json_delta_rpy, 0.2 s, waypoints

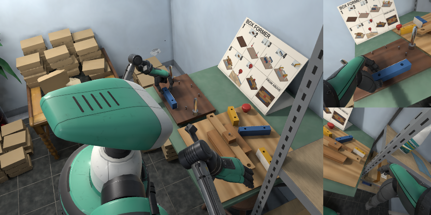R 381 -104 1005, 0 0 -100, 100 0 0, 96, tips 15 -12 123, 21 106 124, 4 106 125, -13 107 122, -28 104 102. L 318 515 851, 8 -30 -95, -98 -19 -2, 21, tips 14 -28 124, 23 -64 125, 6 -65 125, -10 -43 56, -22 -42 51. Base. Camera 165 -477 1743, 9 70 -71, 98 -20 -8

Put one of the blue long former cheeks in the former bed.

{"right": {"position": {"x": 0.1, "y": 0.3, "z": 0.3}, "index": {"index_x": 0.0, "index_y": -0.1, "index_z": 0.0}, "ring": {"ring_x": 0.0, "ring_y": -0.1, "ring_z": 0.0}}, "left": {"position": {"x": 0.1, "y": 0.1, "z": -0.4}, "rotation": {"roll": 0.0, "pitch": 0.3, "yaw": -0.1}, "grip": 0.24, "thumb": {"thumb_x": 0.0, "thumb_y": 1.4, "thumb_z": 0.1}, "index": {"index_x": -0.2, "index_y": -1.6, "index_z": -0.2}, "middle": {"middle_x": 0.1, "middle_y": -1.6, "middle_z": 0.1}, "ring": {"ring_x": -0.5, "ring_y": 0.5, "ring_z": 0.3}, "little": {"little_x": 0.6, "little_y": 0.8, "little_z": 0.6}}}
